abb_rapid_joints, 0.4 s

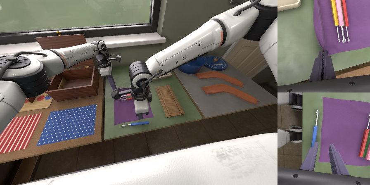R joints 110 18 -118 117 -82 63 4, 347 -54 57, 0 0 -100, 100 -4 0, 31. L joints 88 2 -112 35 -61 84 -62, 567 76 24, -21 -10 -97, -98 3 21, 2. Torso joints 304. Base. Head -10 52. Camera 144 -13 496, 61 -11 -79, -17 -98 0
T_ROB_R: MoveAbsJ [109.8,18.1,-118.4,116.7,-81.8,62.6,4.0], vmax, fine, tool0;
T_ROB_R: g_MoveTo 31.1;
T_ROB_L: MoveAbsJ [88.4,2.5,-112.1,35.3,-61.3,83.5,-61.8], vmax, fine, tool0;
T_ROB_L: g_MoveTo 1.8;
Set_torso [304.3];
Set_base [0.0,0.0,0.0];
Set_head [-10.1,52.0];

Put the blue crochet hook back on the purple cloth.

T_ROB_R: MoveAbsJ [108.8,16.3,-119.0,120.6,-84.7,61.0,11.3], vmax, fine, tool0;
T_ROB_R: g_MoveTo 28.0;
T_ROB_L: g_MoveTo 0.0;
Set_head [-10.2,52.0];
